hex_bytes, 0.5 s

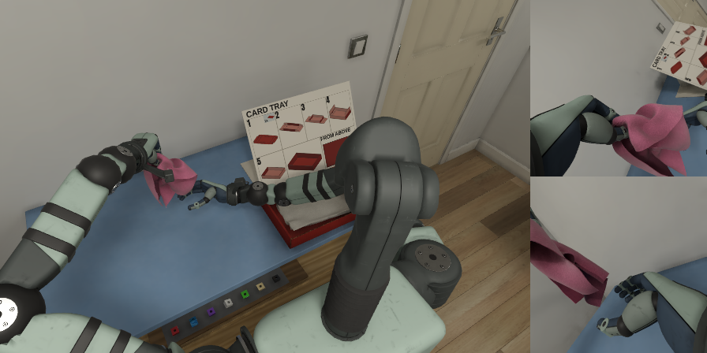R -217 736 642, -80 4 -60, -60 0 80, 49, tips 13 9 104, 17 71 105, 3 72 105, -11 72 102. L -254 562 617, 0 93 37, -1 37 -93, 0, tips 12 -32 106, 17 -44 106, 3 -42 106, -11 -38 102. Base. Camera 911, 0 71 71, 100 0 0

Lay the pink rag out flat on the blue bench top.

84D8779568DD8157EF62C7F479680080081E8008017F3801800800800800800800800800800FFF800800800800800800800800800800800800800800800
